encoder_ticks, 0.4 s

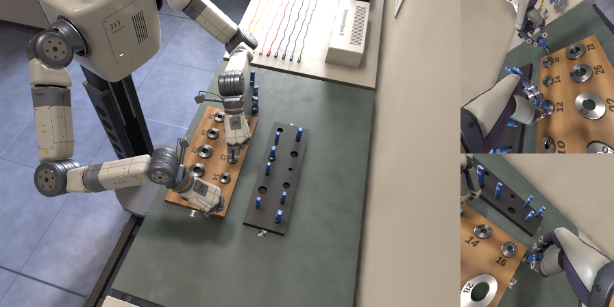R joints 35 38 -32 102 44 -74 12, 590 -209 87, 0 0 -100, 92 39 0, 10, tips 15 33 124, 23 57 125, 6 60 125, -10 42 56, -22 42 51. L joints 43 24 -56 106 39 -72 17, 519 -3 72, 3 -1 -100, -71 71 -3, 19, tips 15 -28 124, 25 -62 125, 6 -62 125, -10 -42 56, -22 -41 51. Torso joints 779. Camera 921 -539 1009, -35 46 -82, 80 61 0
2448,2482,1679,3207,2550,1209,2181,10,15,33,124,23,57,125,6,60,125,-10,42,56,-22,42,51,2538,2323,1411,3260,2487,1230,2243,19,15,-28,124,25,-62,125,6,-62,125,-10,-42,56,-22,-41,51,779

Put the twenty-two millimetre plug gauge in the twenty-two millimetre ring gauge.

2456,2475,1659,3353,2578,1130,2207,0,15,45,120,22,52,123,6,53,122,-10,43,56,-22,42,51,2569,2326,1435,3279,2523,1188,2251,34,15,-23,124,24,-71,125,7,-71,125,-10,-40,62,-21,-39,56,779
